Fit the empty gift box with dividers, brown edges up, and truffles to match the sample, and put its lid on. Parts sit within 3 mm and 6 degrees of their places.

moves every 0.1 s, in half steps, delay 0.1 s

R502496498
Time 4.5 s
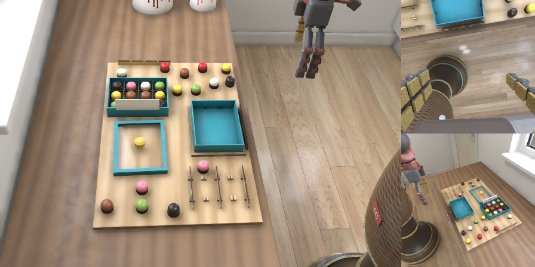C547 R572667475499600500503500600132e635530425

B502496500
B507487500
B514475500
B520462500
B525452500
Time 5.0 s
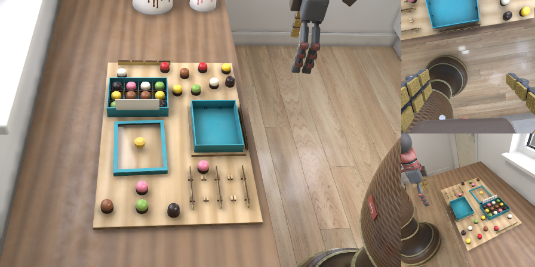C547 R566667486499600501503499600132e630530434

B529446500
B531443500
B530443500
B528447500
B524455499
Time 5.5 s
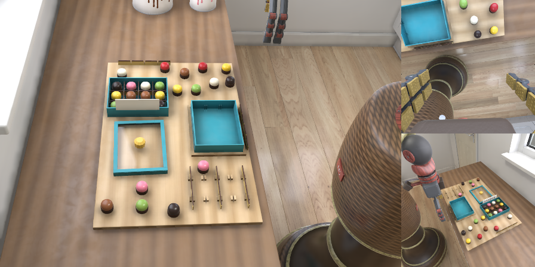C547 R552667515499600500503500600132e616530462

B518466499
B511478500
hold
hold
hold
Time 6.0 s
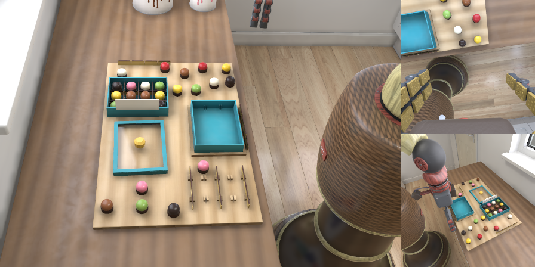C547 R549667522499600500503500600132e612530472

hold
hold
R487508505500500500460
R474514504500498500460
R451530506500498500460
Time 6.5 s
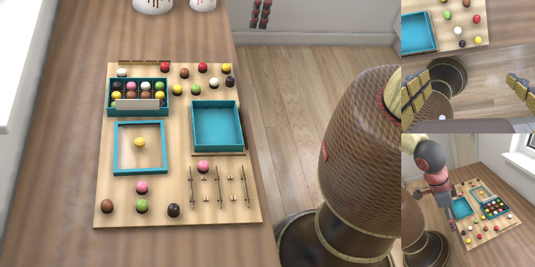C547 R545669523500600500502500600132e609531474

R431542512500498500500
R416554514500496500500
R410556516502496502460
R410556516502496502460
R412554516502496504460
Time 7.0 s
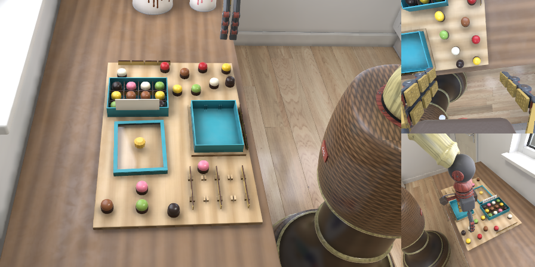C547 R523684527501600500499500600101e590543483

R412554516502496504460
R410554516502496502460
R408556516500496502460
R408556516500496502460
R410556516502496502460
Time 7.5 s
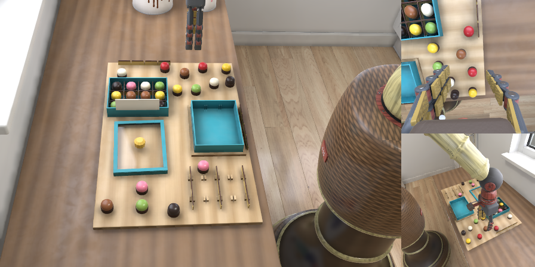C547 R502698530501600499496501600060e571561490

R410554516502496502460
R410556516502496504462
R410556518502496504500
R414554516
R420548515500496502500
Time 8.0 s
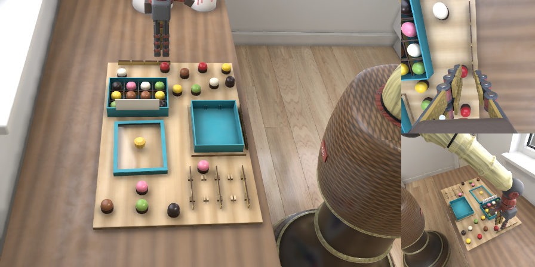C547 R478713534501600500493500600014e555583494

R439536510
R459522506
R482506502
hold
hold
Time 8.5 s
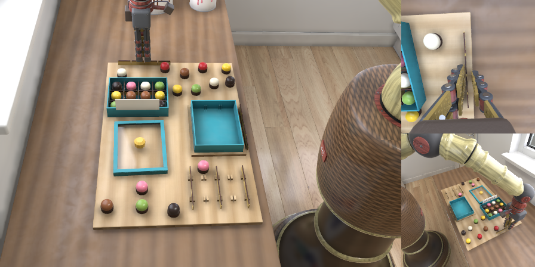C547 R468719536500600500492500600013e549595495

hold
hold
hold
R502494498
R504492496
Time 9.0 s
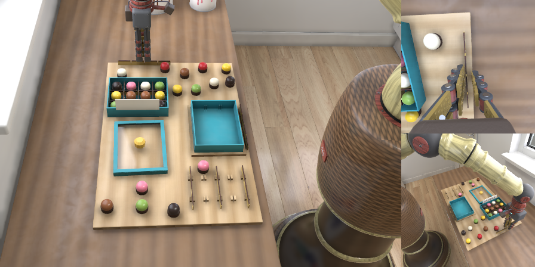C547 R468719536500600500492500600012e550595495

hold
hold
hold
R502502496502500500500
R505510492
R505516492
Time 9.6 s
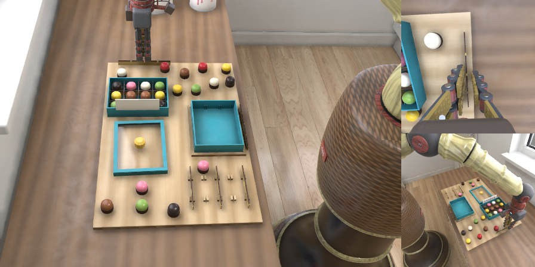C547 R469719536500600500492500600013e549594495

R502516496
hold
R502502498
hold
R504496496500500502487
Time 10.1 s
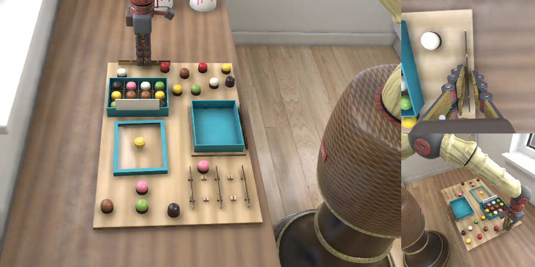C547 R469723535500600500492500600013e549596495

hold
R502496498
hold
hold
hold
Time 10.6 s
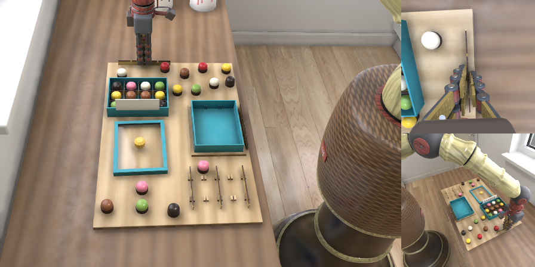C547 R469723535499600500492500600002e549596495

hold
hold
hold
hold
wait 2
R502488498
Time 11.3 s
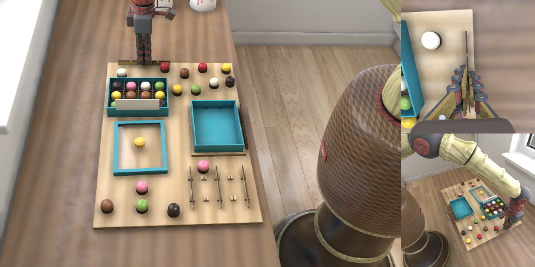C547 R469723535499600500492500600001e549596495

R502478498
R502462496
R507452493500502500500
R516446481500510500500
R529450469500520498500
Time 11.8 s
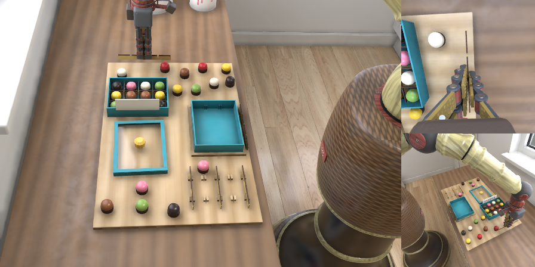C547 R471713533499600500496500600001e552589494

R540456456500530498500
R549466444498536498500
R554480441498538500500
R554490441498538500500
R554496441498538498500
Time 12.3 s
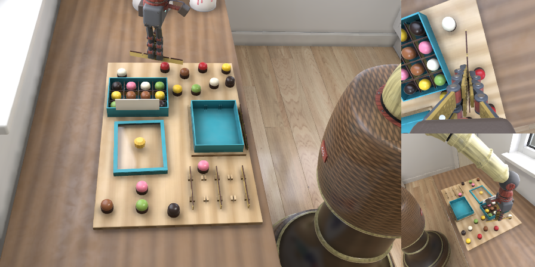C547 R483708520499600500528500596001e558573487

R552496441498538498500
R554496441498538498500
R554494441498538498500
R554494441496538498500
R552494441498538500500
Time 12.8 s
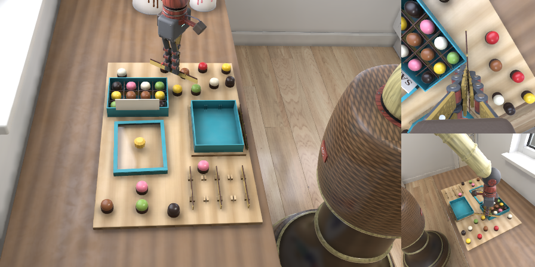C547 R497708505500600498558501581001e565564480

R554496441498540498500
R554496441498540498500
R552496441498538498500
R552496443498538498500
R554496441498538498500
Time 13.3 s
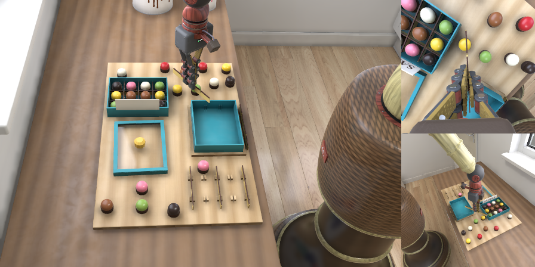C547 R510708491500600498583501556001e571556472

R554496441498538498500
R554496441498538498500
R552496443498538498500
R552496443498538498500
R552498443498538498500
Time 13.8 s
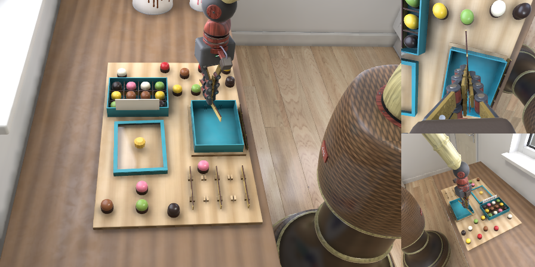C547 R522707478500600497596501529001e577550465

R547504450498534498500
R538510461498526498500
R524516476498516498500
R513516489498508500500
R504510496
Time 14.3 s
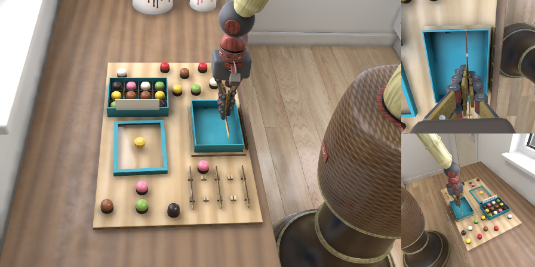C547 R530711469501600495600500509001e579549462

hold
hold
hold
hold
hold
R502498502
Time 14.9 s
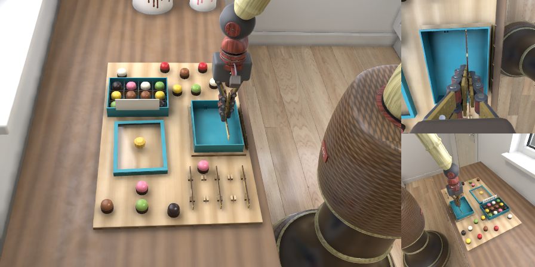C547 R530711469500600495600500509001e578550462

hold
hold
hold
R502502500
R500506498500500502500
R500510498
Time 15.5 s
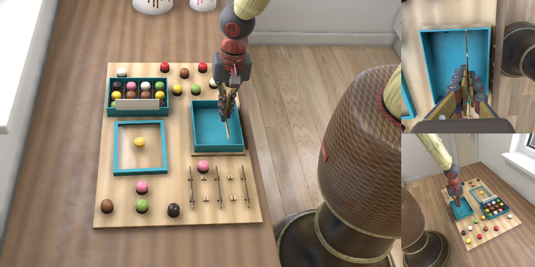C547 R530713469500600495600500509001e578550462

R500510500
R502510502
R502508502502500502500
R502510500506500501500
R502512498508500501500
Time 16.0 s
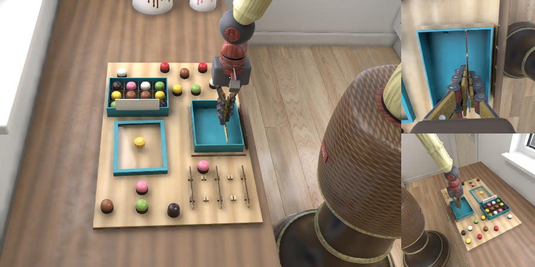C547 R530716469500600497600501509001e576552462

R500512498508500501500
R502510498
R504506500
hold
R508500501
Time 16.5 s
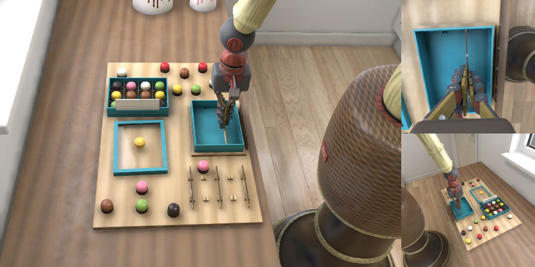C547 R530718469499600500600501509001e574554461

R508500501500500500500
R504502500
R502504500
hold
hold
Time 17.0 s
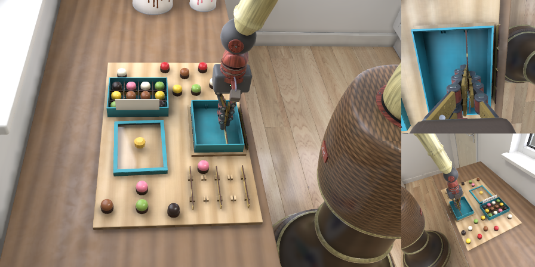C547 R530719469499600500600501509001e574555461

hold
R502504502
R502510502
R502512502
R502508500500500500510
R502502500500500500503
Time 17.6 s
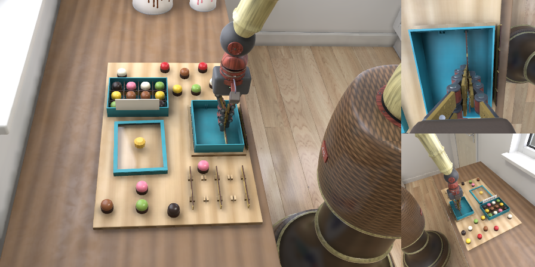C547 R530722469499600500600501509001e572556461

hold
hold
R502498500
hold
hold
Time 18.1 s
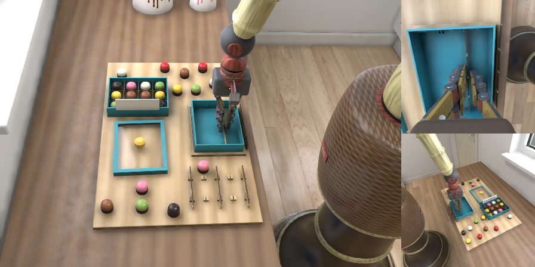C547 R530722469499600500600501509008e572557461

hold
R502486500
R502472500
R504456500500500502500
R512448501500500504500
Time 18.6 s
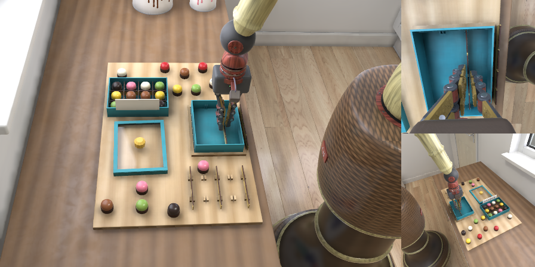C547 R531716469498600500600502509008e575553461

R530456505499500512500
R544472506498500518500
R548492506498500520500
R538502505499500516500
R533510507499500514500
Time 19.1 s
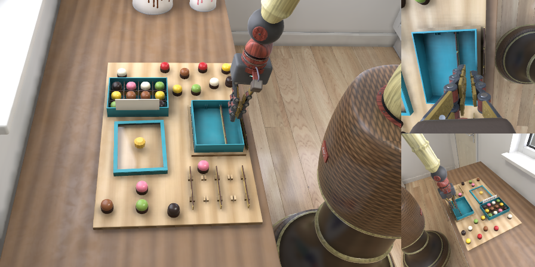C547 R539712470485599499599515509008e588547461

R531510507499500512500
R533510507499500514500
R532512505499500514500
R530514503499500512500
hold
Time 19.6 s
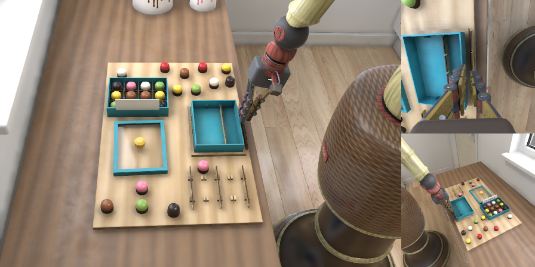C547 R547716472474597498596526508008e609556459

R506502501
hold
hold
hold
hold
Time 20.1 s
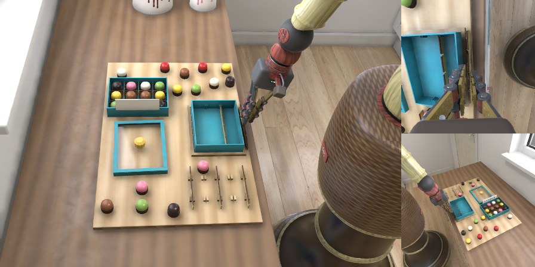C547 R547716472474596498596526508008e611557458

R506496501
hold
hold
hold
R500502502e486502505
R500508502e483508506
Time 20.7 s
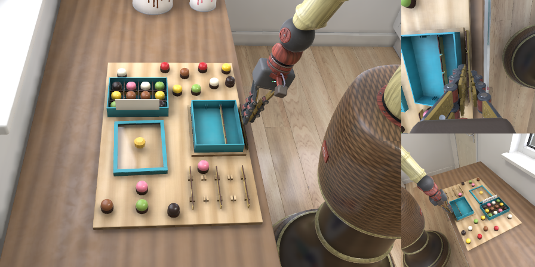C547 R548716472474596498596526508008e610557459

R498514502
R498516500
R498512500
R500508500
hold
